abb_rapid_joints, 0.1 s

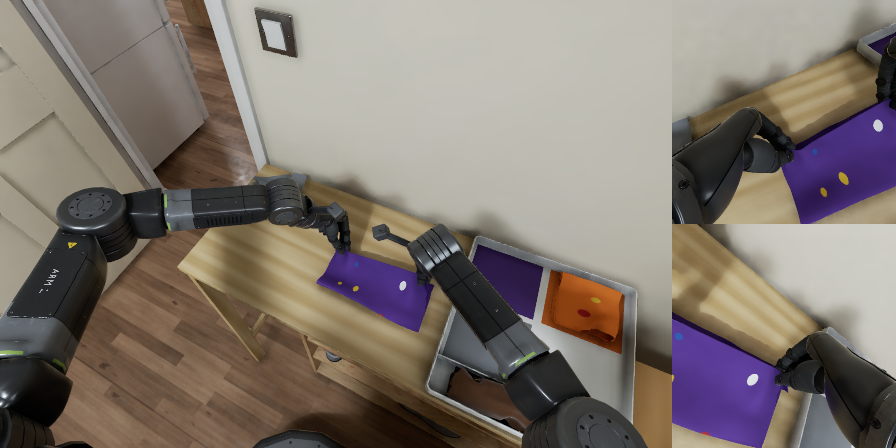R joints 79 22 -86 75 58 -72 58, 581 -81 886, -21 0 -98, 98 -1 -21, 0, tips 14 42 126, 24 53 126, 4 52 128, -11 43 56, -22 41 51. L joints 84 35 -98 82 76 -47 60, 575 112 885, -20 -35 -91, -98 2 21, 0, tips 15 -41 125, 24 -51 126, 7 -47 124, -10 -43 56, -22 -41 51. Torso joints 312. Base. Camera 182 -123 1613, 50 31 -81, 47 -88 -5
T_ROB_R: MoveAbsJ [78.9,21.8,-86.3,75.2,57.9,-72.0,58.4], vmax, fine, tool0;
T_ROB_R: g_MoveTo 0.0;
T_ROB_R: Set_thumb [14.0,42.1,125.8];
T_ROB_R: Set_index [23.8,53.0,126.0];
T_ROB_R: Set_middle [3.6,52.1,128.2];
T_ROB_R: Set_ring [-10.5,43.0,55.8];
T_ROB_R: Set_little [-21.9,41.5,50.7];
T_ROB_L: MoveAbsJ [83.7,35.5,-97.8,81.6,76.0,-46.6,59.6], vmax, fine, tool0;
T_ROB_L: g_MoveTo 0.0;
T_ROB_L: Set_thumb [15.3,-40.9,125.1];
T_ROB_L: Set_index [24.2,-51.3,126.0];
T_ROB_L: Set_middle [6.9,-46.6,124.4];
T_ROB_L: Set_ring [-9.9,-42.9,55.8];
T_ROB_L: Set_little [-21.7,-41.4,50.8];
Set_torso [311.6];
Set_base [0.0,0.0,0.0];

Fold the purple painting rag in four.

T_ROB_R: MoveAbsJ [78.4,21.3,-86.3,73.9,57.8,-71.2,57.7], vmax, fine, tool0;
T_ROB_R: Set_thumb [16.8,62.7,118.7];
T_ROB_R: Set_index [21.5,44.0,122.6];
T_ROB_R: Set_middle [4.8,39.5,121.7];
T_ROB_R: Set_ring [-10.7,43.3,55.6];
T_ROB_R: Set_little [-21.4,41.5,50.7];
T_ROB_L: MoveAbsJ [83.1,34.7,-97.7,79.7,76.5,-46.1,58.4], vmax, fine, tool0;
T_ROB_L: Set_thumb [16.2,-58.2,118.7];
T_ROB_L: Set_index [21.0,-40.8,122.0];
T_ROB_L: Set_middle [5.7,-41.0,121.3];
T_ROB_L: Set_ring [-10.3,-42.5,55.8];
T_ROB_L: Set_little [-21.2,-41.2,50.9];
